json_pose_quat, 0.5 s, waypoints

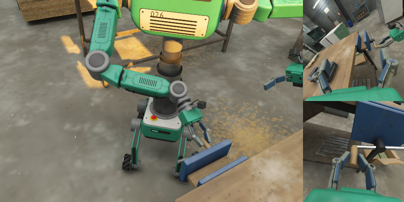R 531 195 766, 69 58 -43, 64 -77 0, 21. L 435 421 971, 82 -53 -21, -57 -74 -35, 116. Camera 1121 79 1463, -74 -11 -67, -18 98 4
{"right": {"position": [0.531, 0.195, 0.766], "rotation": [0.181, -0.795, -0.288, -0.503], "gripper": 0.021}, "left": {"position": [0.435, 0.421, 0.971], "rotation": [0.065, 0.693, -0.351, 0.626], "gripper": 0.116}}

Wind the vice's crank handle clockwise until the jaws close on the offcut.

{"right": {"position": [0.553, 0.170, 0.845], "rotation": [0.181, -0.793, -0.289, -0.505], "gripper": 0.018}, "left": {"position": [0.434, 0.422, 0.972], "rotation": [0.064, 0.693, -0.352, 0.626]}}
